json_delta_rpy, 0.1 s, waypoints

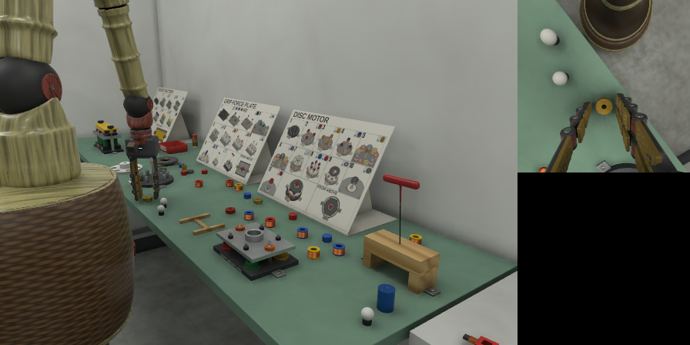R 298 341 30, 0 0 -100, -88 47 0, 42. Base. Camera 98 -934 449, 40 87 -28, 91 -42 -1

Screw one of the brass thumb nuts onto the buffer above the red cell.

{"arm": {"position": {"x": -0.3, "y": 0.0, "z": -7.6}, "rotation": {"roll": -0.1, "pitch": 0.1, "yaw": 0.4}, "grip": 0.02}, "base": {"forward": -0.1, "left": -0.1, "turn_left": 0.0}}
